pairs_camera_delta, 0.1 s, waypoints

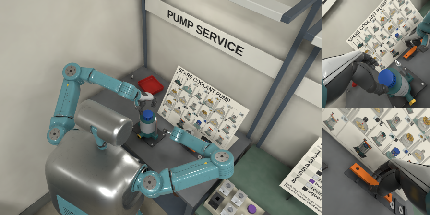R 140 196 1425, -2 65 76, 70 -53 47, 19, tips 15 28 124, 23 62 125, 6 62 125. L -75 8 1339, -1 66 75, -75 49 -44, 66, tips 15 -6 125, 24 -87 125, 7 -86 125. Base. Camera 1240, 3 -65 -76

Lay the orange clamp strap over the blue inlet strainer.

R: position x=-9 y=-27 z=-16 grip=-15 thumb thumb_x=+1 thumb_y=+18 thumb_z=-5 index index_x=-1 index_y=-10 index_z=-3 middle middle_x=+0 middle_y=-9 middle_z=-4 | L: position x=-19 y=-29 z=-3 rotation rx=+0.0 ry=+0.3 rz=+0.4 grip=+1 thumb thumb_x=+0 thumb_y=+0 thumb_z=+0 index index_x=+0 index_y=-1 index_z=+0 middle middle_x=+0 middle_y=-1 middle_z=+0 | base forward=+0 left=+0 turn_left=+0.0
